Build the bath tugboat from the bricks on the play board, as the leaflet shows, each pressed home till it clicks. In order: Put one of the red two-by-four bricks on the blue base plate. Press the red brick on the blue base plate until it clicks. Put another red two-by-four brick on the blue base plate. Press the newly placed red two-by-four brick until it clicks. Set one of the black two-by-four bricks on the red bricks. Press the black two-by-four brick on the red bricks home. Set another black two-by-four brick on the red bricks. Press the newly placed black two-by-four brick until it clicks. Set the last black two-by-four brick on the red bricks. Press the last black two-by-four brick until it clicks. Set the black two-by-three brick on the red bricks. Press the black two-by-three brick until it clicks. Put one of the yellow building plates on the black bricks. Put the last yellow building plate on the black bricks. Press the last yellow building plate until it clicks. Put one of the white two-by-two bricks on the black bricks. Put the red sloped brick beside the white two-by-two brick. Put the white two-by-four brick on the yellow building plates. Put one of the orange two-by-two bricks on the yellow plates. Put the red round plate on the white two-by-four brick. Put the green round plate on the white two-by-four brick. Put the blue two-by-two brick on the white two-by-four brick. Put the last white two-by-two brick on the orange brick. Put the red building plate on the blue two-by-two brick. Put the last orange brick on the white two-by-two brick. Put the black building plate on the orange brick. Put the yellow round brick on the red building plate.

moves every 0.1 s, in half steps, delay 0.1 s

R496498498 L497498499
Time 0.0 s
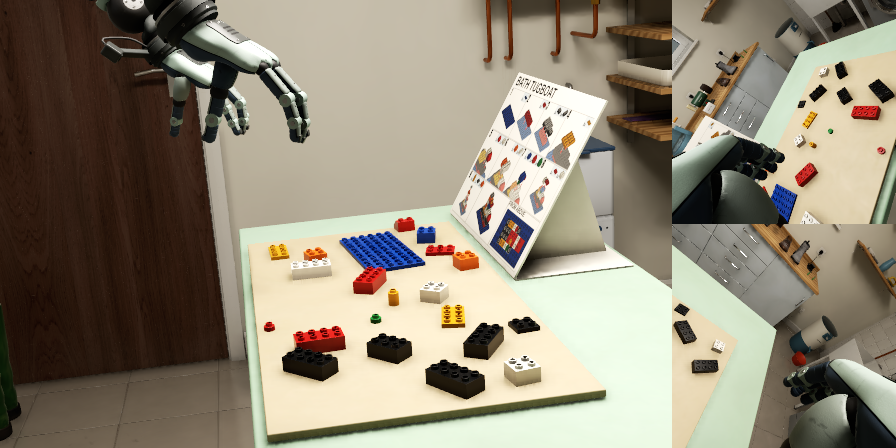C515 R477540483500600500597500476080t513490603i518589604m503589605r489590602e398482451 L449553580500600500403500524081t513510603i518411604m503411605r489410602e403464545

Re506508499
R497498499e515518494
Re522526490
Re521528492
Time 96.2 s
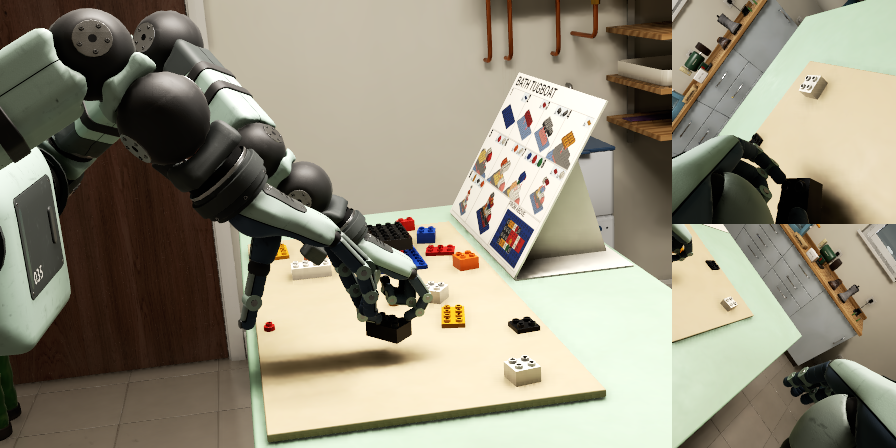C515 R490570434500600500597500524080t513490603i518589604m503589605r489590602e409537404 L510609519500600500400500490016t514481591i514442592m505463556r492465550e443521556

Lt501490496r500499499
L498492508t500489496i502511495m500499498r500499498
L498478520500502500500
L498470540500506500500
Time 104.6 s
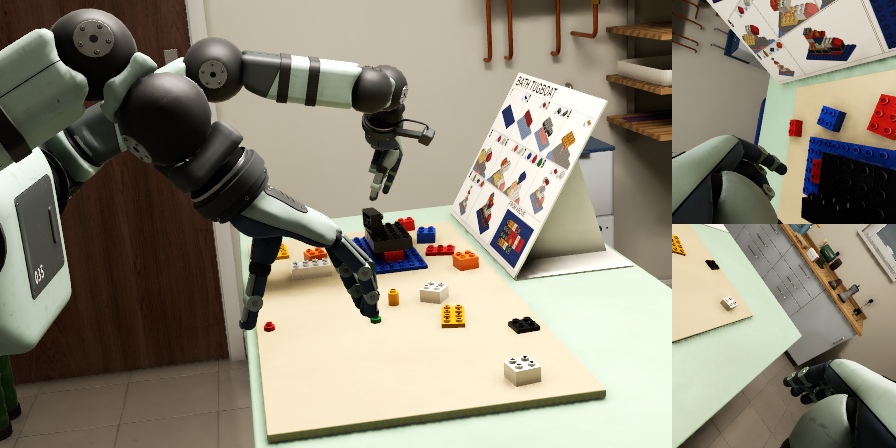C515 R490570434500600500597500524080t513490603i518589604m503589605r489590602e408537404 L511592625468595498478490403042t512498605i513424606m505463563r492466556e456540578

L499504498506464506500
L497504499506464506500
L494504501506462506500
L494506501506462506500
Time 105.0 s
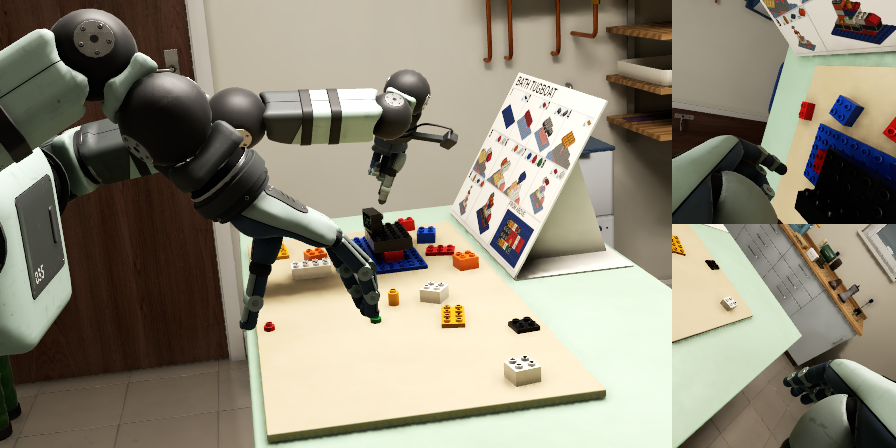C515 R490570434500600500597500524080t513490603i518589604m503589605r489590602e408537404 L511594624465594494505495400042t512498605i513423606m505463563r492466556e460554579

L495508503505468504500e503532542
L495510503505474504500e498524545
L494506501503486501500e499516526
hold
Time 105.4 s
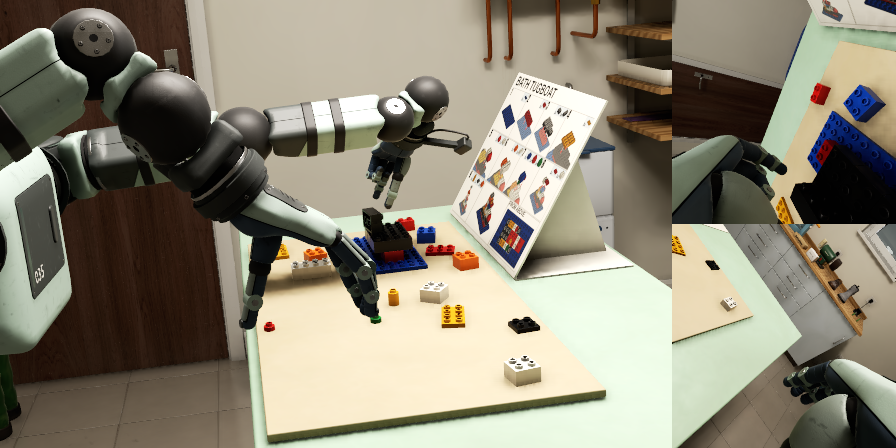C515 R490570434500600500597500524080t513490603i518589604m503589605r489590602e408537404 L511595624464593490525499403042t512498605i513423606m505463563r492466556e460559586

hold
hold
hold
L492508502e502500492
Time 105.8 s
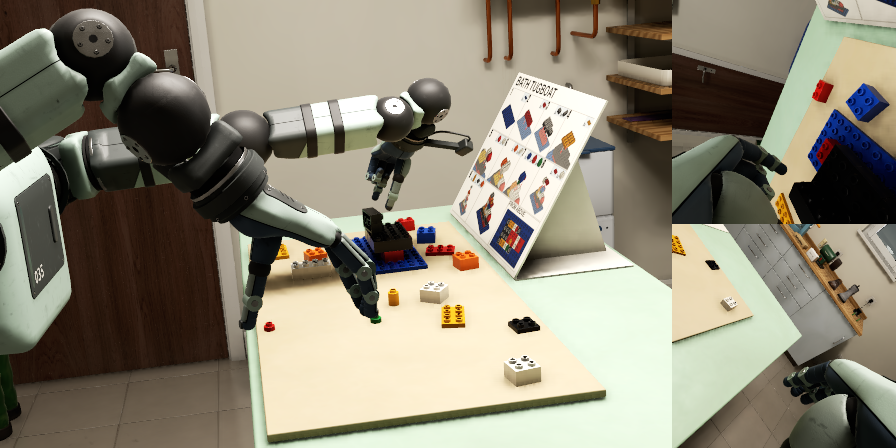C515 R490570434500600500597500524080t513490603i518589604m503589605r489590602e408537404 L511595624464593490527500404042t512498605i513423606m505463563r492466556e460560587

L485518502e503492473
L479526500e501484462
L478528499e500486468
L483526498e501498481
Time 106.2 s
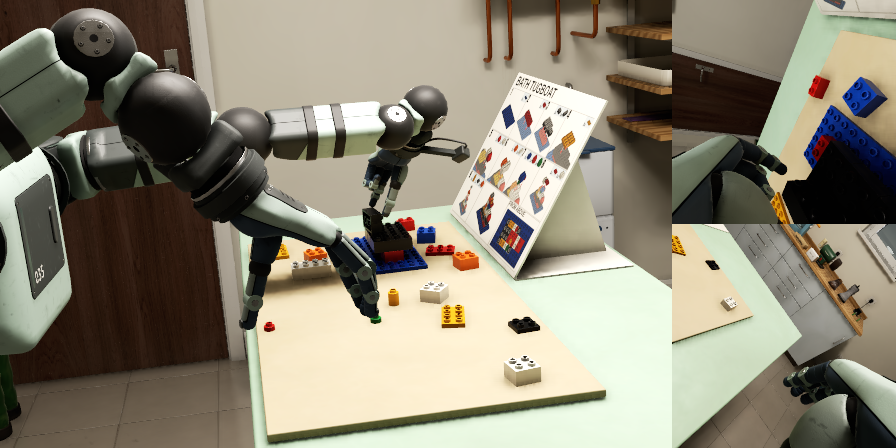C515 R490570434500600500597500524080t513490603i518589604m503589605r489590602e408537404 L509599624464593489527500404042t512498605i513423606m505463563r492466556e460557582

L489518502e500502493
L494510501
hold
hold
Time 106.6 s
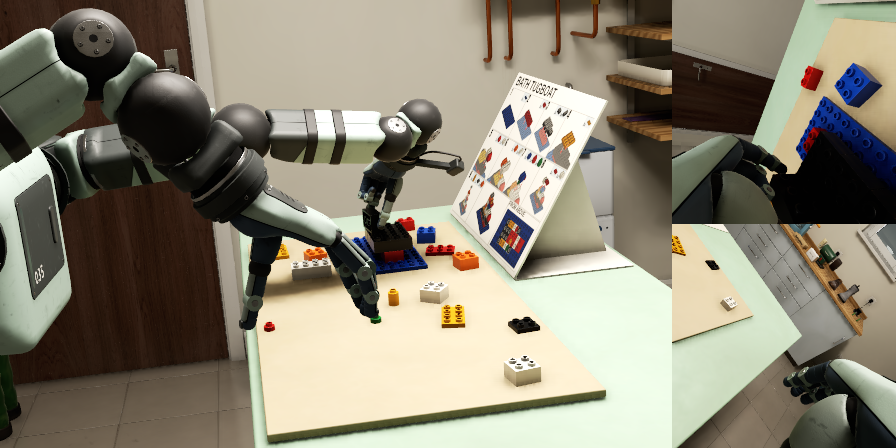C515 R490570434500600500597500524080t513490603i518589604m503589605r489590602e408537404 L507603624464593489527500404042t512498605i513423606m505463563r492466556e460556578

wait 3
L495500503
hold
L495498503
hold
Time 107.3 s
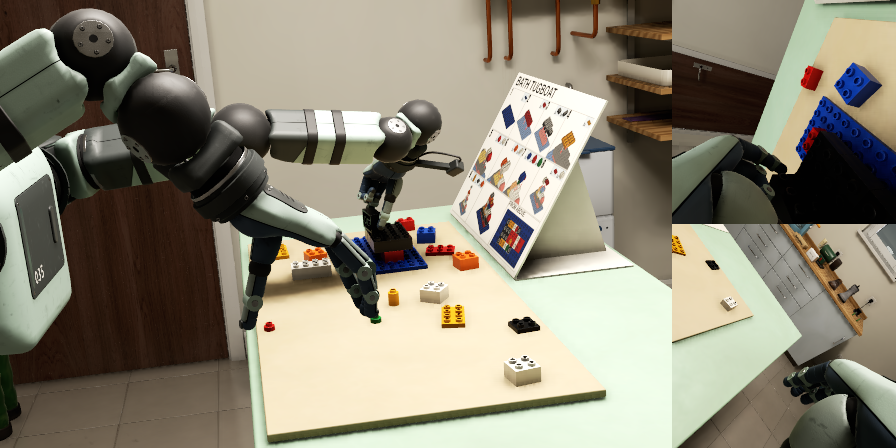C515 R490570434500600500597500524080t513490603i518589604m503589605r489590602e408537404 L507603624464593490527500404042t512498605i513423606m505463563r492466556e460556578

hold
Lt500499500
Lt500495500i500503500
Lt500492500i500507500
Lt500490500i500510500
Lt500501500i500499500
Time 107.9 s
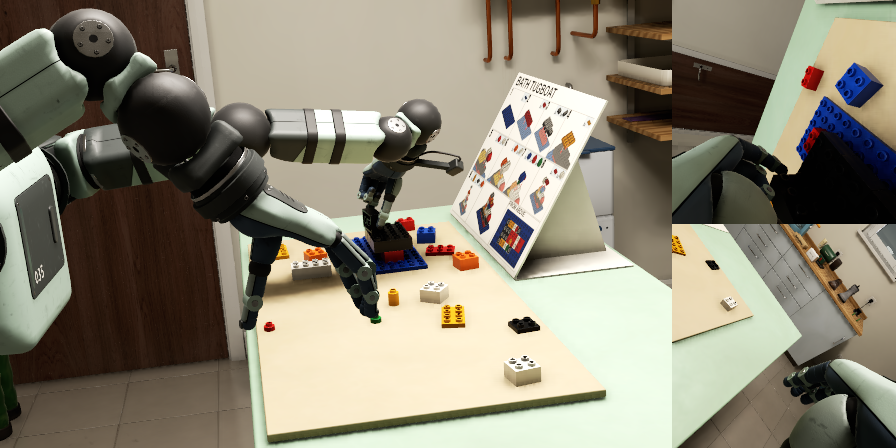C515 R490570434500600500597500524080t513490603i518589604m503589605r489590602e408537404 L507603624464593490527500404036t512494605i513426606m505463563r492466556e460556578

Lt500496500i500503500m500500499r500500499
Lt501490499i501509499m500500497r500500497
Lt501484498i501515498
Lt501487498m500500497
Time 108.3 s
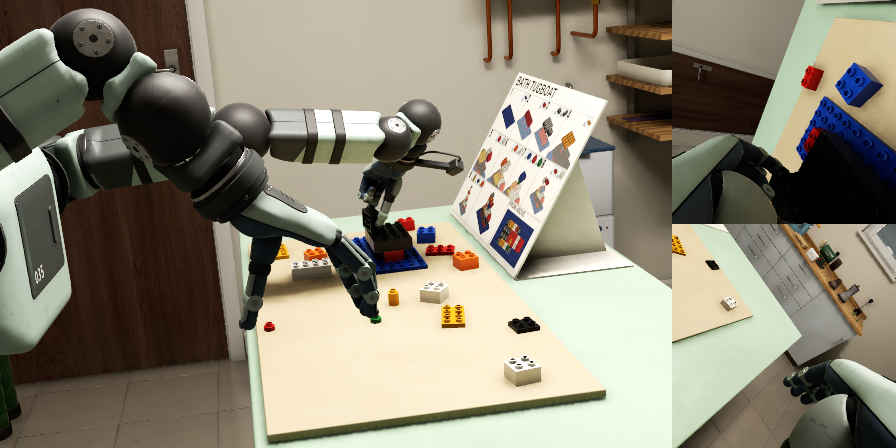C515 R490570434500600500597500524080t513490603i518589604m503589605r489590602e408537404 L507603624464593490527500404029t513489605i513432606m505463562r492466555e460556578

Lt501485498i501515498m500500497r500500498
Lr500500498
Lm500500497r500500498
Lr500500498
hold
Lm500500498r500500498
L496488500
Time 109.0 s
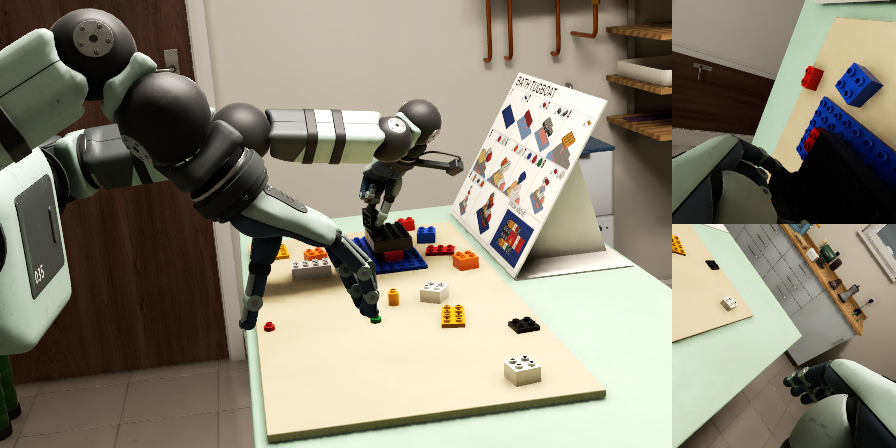C515 R490570434500600500597500524080t513490603i518589604m503589605r489590602e408537404 L507603624464593490527500404027t513488605i513433605m505463556r492466550e460556578

L496474500500498500500
L496458500m500499498r500499499
L495452503500500500500
L495466503
